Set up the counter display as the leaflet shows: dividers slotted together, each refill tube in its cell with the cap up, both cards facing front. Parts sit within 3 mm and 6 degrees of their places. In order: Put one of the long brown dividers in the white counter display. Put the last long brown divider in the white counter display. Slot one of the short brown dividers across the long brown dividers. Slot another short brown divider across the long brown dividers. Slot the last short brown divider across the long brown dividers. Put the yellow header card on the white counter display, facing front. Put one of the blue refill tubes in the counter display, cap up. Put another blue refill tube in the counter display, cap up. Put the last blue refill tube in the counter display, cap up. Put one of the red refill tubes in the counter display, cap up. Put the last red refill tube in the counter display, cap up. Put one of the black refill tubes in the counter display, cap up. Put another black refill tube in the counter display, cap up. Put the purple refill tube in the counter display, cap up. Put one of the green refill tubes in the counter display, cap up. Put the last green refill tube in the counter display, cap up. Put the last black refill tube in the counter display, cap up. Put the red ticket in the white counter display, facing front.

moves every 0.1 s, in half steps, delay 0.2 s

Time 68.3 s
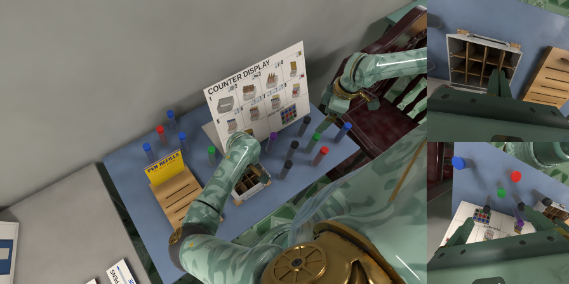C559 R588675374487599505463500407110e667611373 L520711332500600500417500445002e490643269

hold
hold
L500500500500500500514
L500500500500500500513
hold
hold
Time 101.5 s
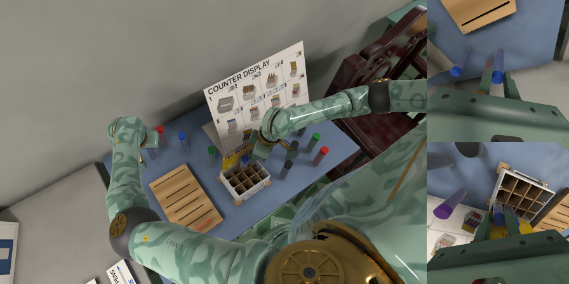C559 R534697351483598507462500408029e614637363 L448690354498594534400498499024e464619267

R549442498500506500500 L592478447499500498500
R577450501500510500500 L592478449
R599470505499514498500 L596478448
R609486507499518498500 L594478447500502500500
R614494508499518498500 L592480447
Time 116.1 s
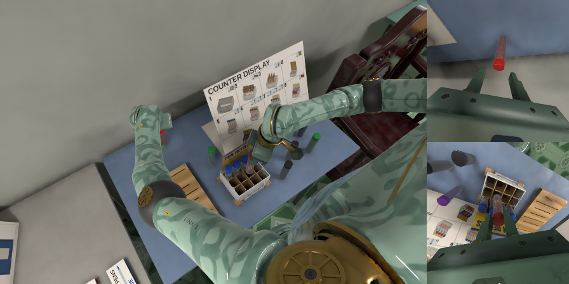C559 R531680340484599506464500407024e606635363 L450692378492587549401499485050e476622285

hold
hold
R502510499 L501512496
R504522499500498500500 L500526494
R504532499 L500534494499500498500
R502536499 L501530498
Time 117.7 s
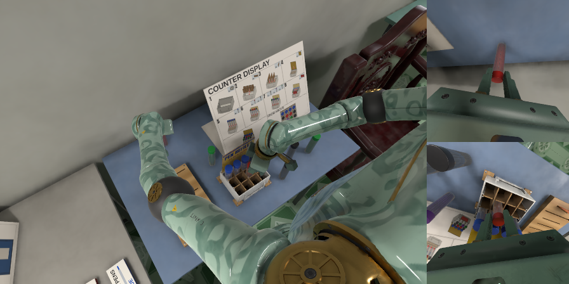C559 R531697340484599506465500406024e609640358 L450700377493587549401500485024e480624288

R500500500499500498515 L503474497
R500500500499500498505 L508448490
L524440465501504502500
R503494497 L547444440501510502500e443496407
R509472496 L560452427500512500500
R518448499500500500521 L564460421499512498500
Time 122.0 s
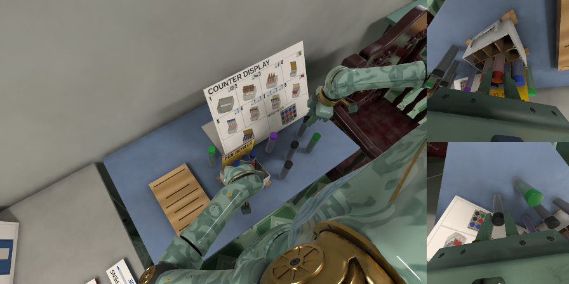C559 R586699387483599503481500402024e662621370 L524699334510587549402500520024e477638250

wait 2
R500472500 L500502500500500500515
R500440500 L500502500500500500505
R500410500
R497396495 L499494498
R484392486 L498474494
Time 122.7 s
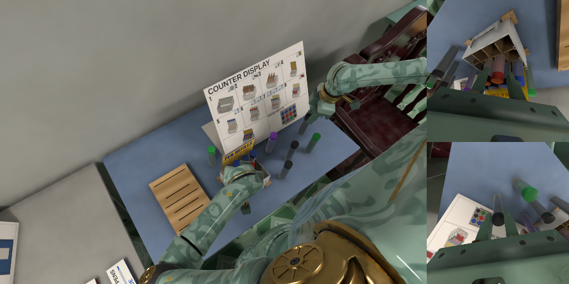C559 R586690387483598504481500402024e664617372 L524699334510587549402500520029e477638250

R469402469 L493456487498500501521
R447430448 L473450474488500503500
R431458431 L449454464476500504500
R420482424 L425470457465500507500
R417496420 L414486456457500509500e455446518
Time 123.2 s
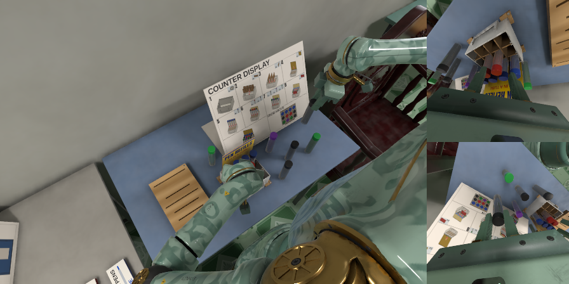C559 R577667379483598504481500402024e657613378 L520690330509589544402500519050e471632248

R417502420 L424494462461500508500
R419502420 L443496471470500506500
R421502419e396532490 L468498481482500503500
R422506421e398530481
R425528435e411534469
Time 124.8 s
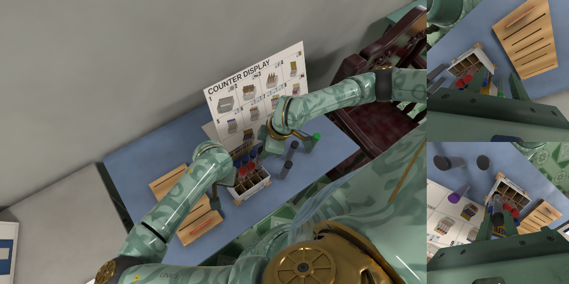C559 R538681345483599504481500402024e614631369 L501687320503599514402500519050e463622251

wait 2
R502512499
R502524499502500499500
R500532500
R500534500
R500540500
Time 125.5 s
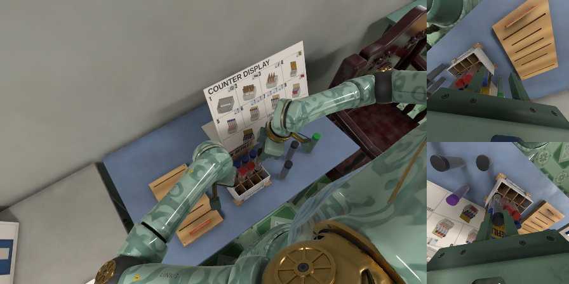C559 R538685345484599504481501402024e615633368 L501687320503599514402500519050e463622251

R502546499
R502546499
R502540499
R500524500
R500508500
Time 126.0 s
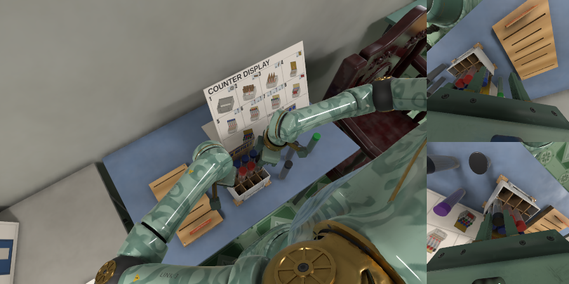C559 R538697345484599504481501402024e616637364 L501687320503599514402500519050e463622251

hold
hold
R500502500500500500515
R500502500500500500505
hold
hold
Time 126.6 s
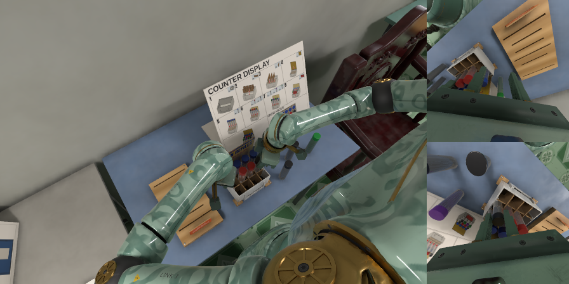C559 R538698345484599504481501402034e616638363 L501687320503599514402500519050e463622251

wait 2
R504484499
R512458497
R529444509500502500521 L514498507
R556448531499504498500 L538496519
R577464550499506498500 L563496535
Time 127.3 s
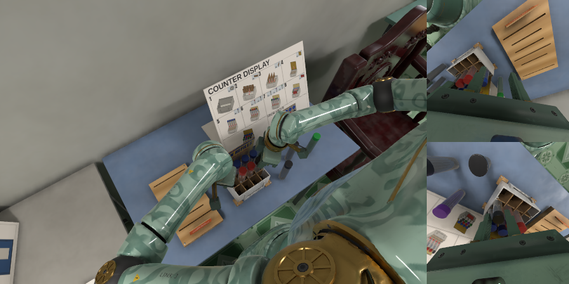C559 R539692345483598505481501402032e618635366 L501687320503599514402500519050e464623252

R586484562498508499500 L585496548
R589498566498510499500 L594494552502500501500
R590500568499510498500 L596494554
R589500566499508498500 L598494553502500499500
R587500566499508498500 L598494553
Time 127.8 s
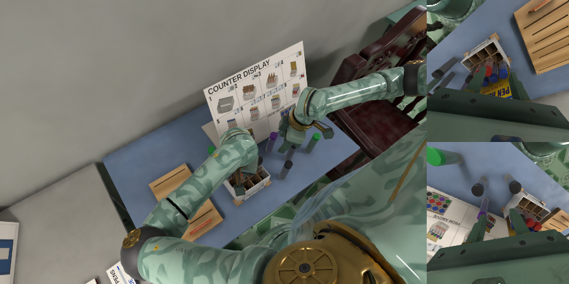C559 R560686360484599504474500403050e642627373 L521686331502599514402499519050e474629271

R590500568499508496500 L598494553502500499500
R587500566499508498500 L598494551
R580500562499508498500 L598494551
R566500549499506498500 L598494553503500497500
R544500534500504500500 L596496552
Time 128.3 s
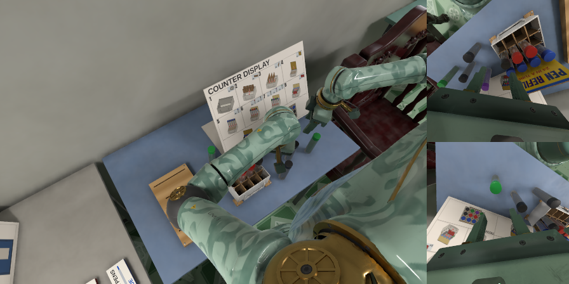C559 R584686378486599505467500406050e664615373 L547685346502599515402499519050e494632292

R519500516500502500500 L594502550
L572516539
R499498498 L536536520
L509540504
L499528498
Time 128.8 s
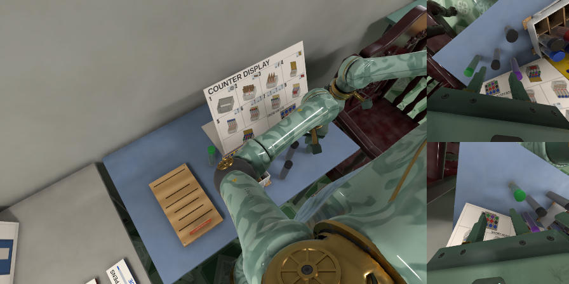C559 R591686384486599505464500407050e668612372 L570687359503599516402500519050e515631302

L498512499
L498506501
hold
hold
hold
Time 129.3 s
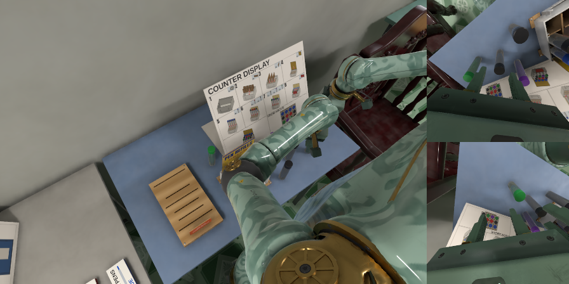C559 R591686384487599505464500407050e668612372 L570692359503599517402500519050e516633301

hold
L496512499
L493528498
L495534497
L498530499500502500460
L500520500502502499460
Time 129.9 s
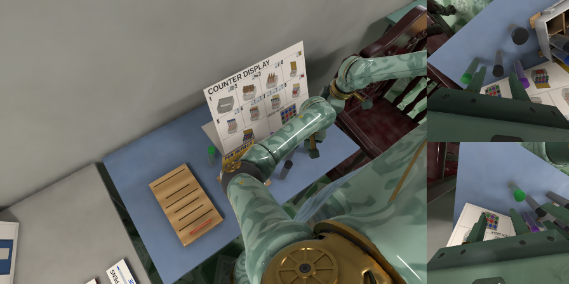C559 R591686384487599505464500407050e668612372 L569696359503599516402500519050e516634300

L500508500502500499460
L499502498500500500490
L499502498500500500490
L499504498500500500490
hold
hold
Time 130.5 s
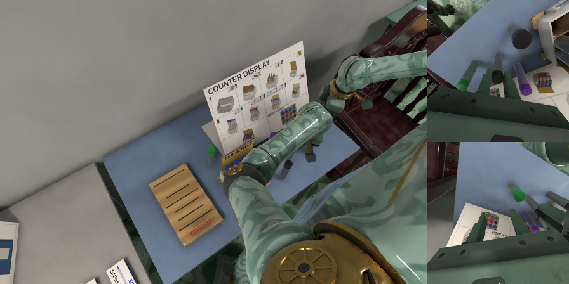C559 R591686384487599505464500407050e668612372 L569699359503598517402500520024e516635299

hold
L500476500
L499444498
L500414500
R496498499 L498398499
R475496492 L487392491
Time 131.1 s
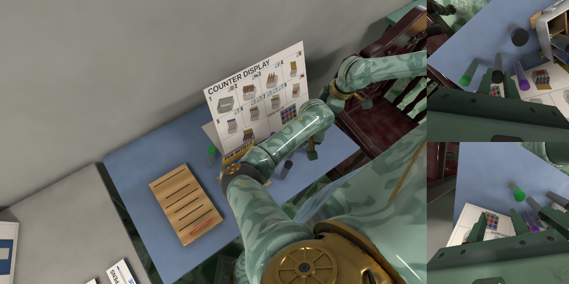C559 R591686384487599505464500407050e668612372 L569692358504598517402500520024e514633301

R450496482 L470398481
R420494471501500502500 L447420464
R404490465 L427442451
R398488464502500501500 L415466443
R398490464 L410482439
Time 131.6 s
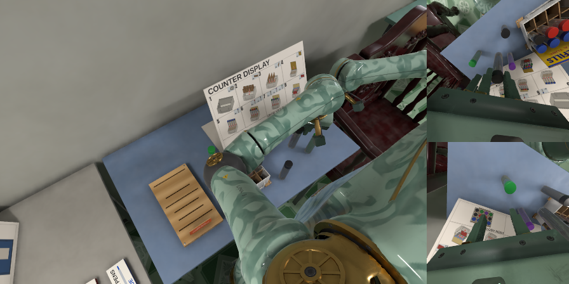C559 R579685379486599505465500406050e655619375 L561668353504598518402500520024e499626301

R400498466503500503500 L407490437501500502500
R410506470 L409492437e419496428
R445524479 L409494437e426496420
R481538490 L409496437e430490413
R499534498 L410500439e438490404
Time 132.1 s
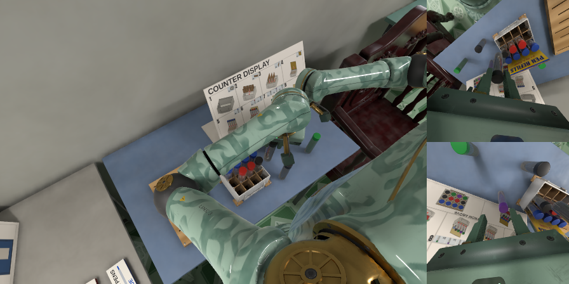C559 R553685371484599507465501406050e633627375 L538663337504598518402500520024e477624283

R502518499 L414514446
L440548474
L470578504
L490578517
L501558518
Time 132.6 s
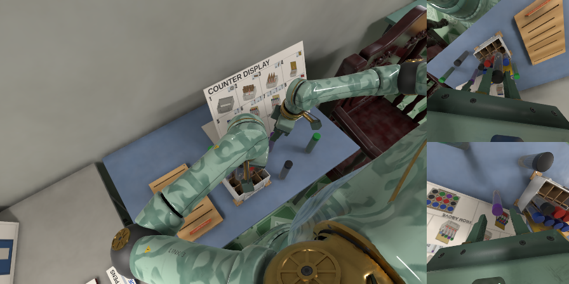C559 R552691370484599507465501406050e633629373 L518670325504598517402500520024e468627263

L503534512
L503516505
hold
hold
hold
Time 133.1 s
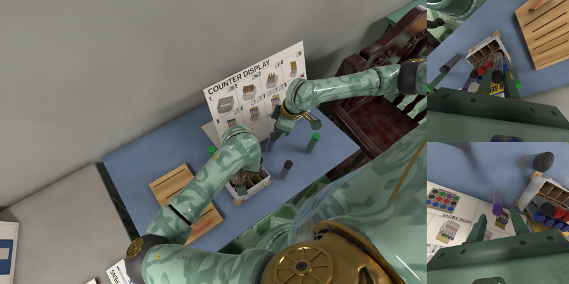C559 R552691370484599507465501406050e633629373 L517681329503598518402500520024e472631262

hold
hold
R504514499 L498510499498498501500
R508528498498502501500 L496524499496498501500
R506534498 L496532501
R504530499 L500534500
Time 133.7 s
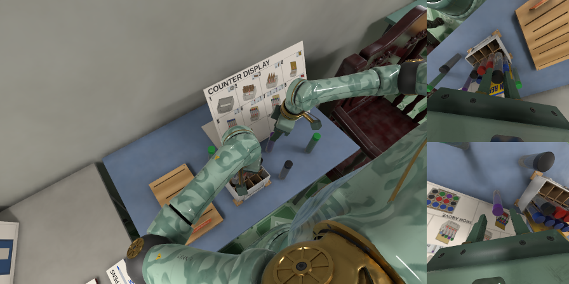C559 R553693370484599507465501407050e633630372 L517683329503599517402500519024e472631262

R501518498 L499540498
R499506498 L499546498
L502546499
R500500500500500500460 L502540499
R500500500500500500460 L500524500
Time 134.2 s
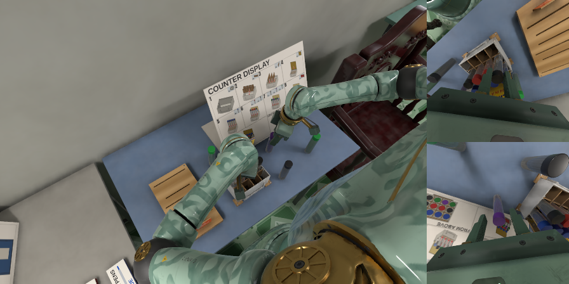C559 R553699370484599506464500407050e633632371 L517694329503599516402500519024e476635260

R500500500500500500461 L500508500
hold
hold
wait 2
R499476498 L499500498500500500514
R500450494 L499500498500500500505
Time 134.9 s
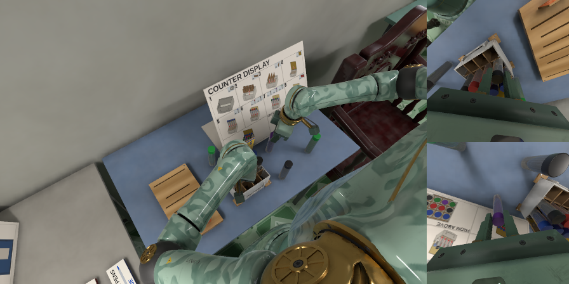C559 R553699370484599506464500407024e633632371 L517698329503599516402500519024e477636259

R498430478
R497426455 L500496500
R494440427 L498476494
R490460407 L497452490
R490472397 L492428494500496500500
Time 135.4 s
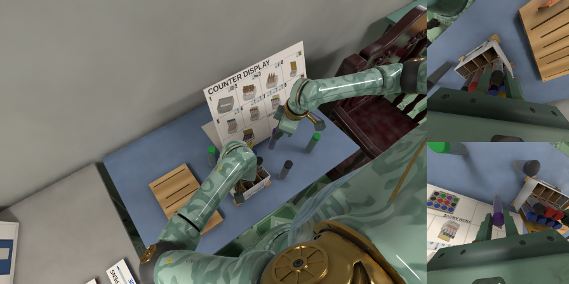C559 R553684363484598506464500407024e632628374 L517698328503599516402500519029e476636259

R488476398 L483416505500492500521
R487476400 L469428533500484500500
R482476406 L460448562499478498500
R456478427 L456462577499474498500
R427482451 L453472582500472500500
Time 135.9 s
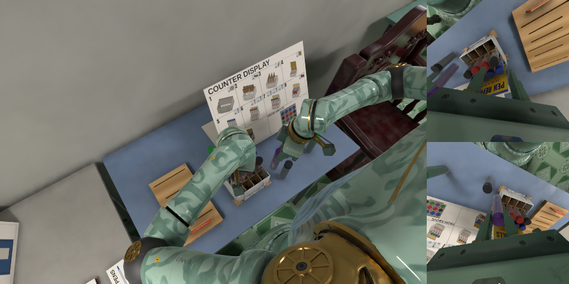C559 R550677337484598507464500407024e618632369 L512680332501599517401500511050e471628265

R413494475e417500468 L453490582500472500500
R416508495e438504467 L457510575500474500500
R443524504e468510473 L473544548501484502500
R473534507501498502500e493514481 L489572521502494501500
R491528504 L497570505
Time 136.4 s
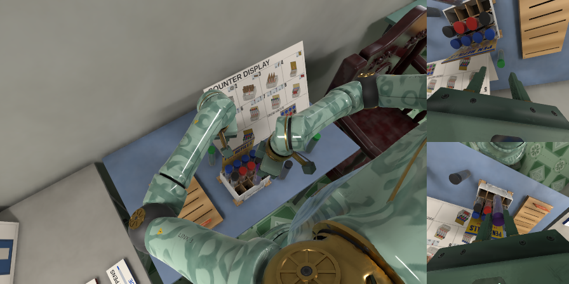C559 R531676328485599506464500407024e599633362 L500678353498599516401500486050e475626278

R496514501 L500552500
R498504501 L499530498
L499516498
L501506498500498500500
R502500499
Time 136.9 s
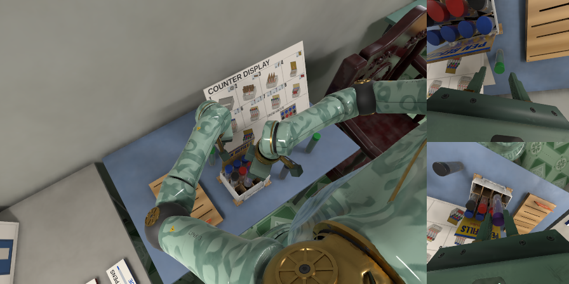C559 R528681329484599506465500406024e600634360 L499692354497599517401500485050e479631277

L500498500500500500500
hold
L500500500
hold
hold
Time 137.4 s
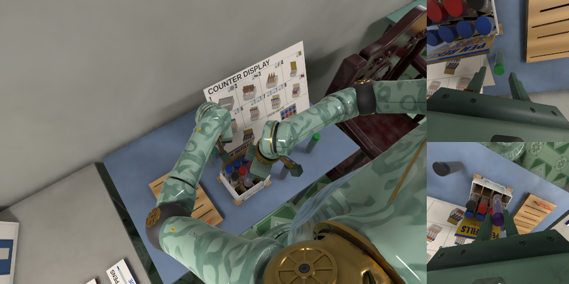C559 R528681329484599506465500407024e600634360 L499692354497599517401500485050e479631277

hold
R502512499 L498514499
R502524499502502499500 L496528499
R502530499 L496534499
R500532500500500500500 L498532501
